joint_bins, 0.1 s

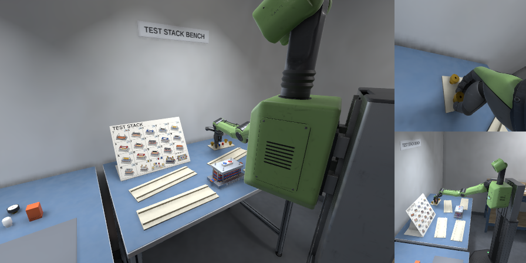R joints 49 35 34 -58 38, 607 -592 31, 0 0 -100, 50 -87 0, 20, tips 15 30 124, 24 65 125, 6 66 124, -10 40 64. Torso joints 699. Base. Camera -28 469 559, 58 -75 -32, -79 -61 1

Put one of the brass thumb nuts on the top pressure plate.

128 128 128 128 128 14 128 128 128 128 127 128 128 128 128 128 128 127 128 128 128 128
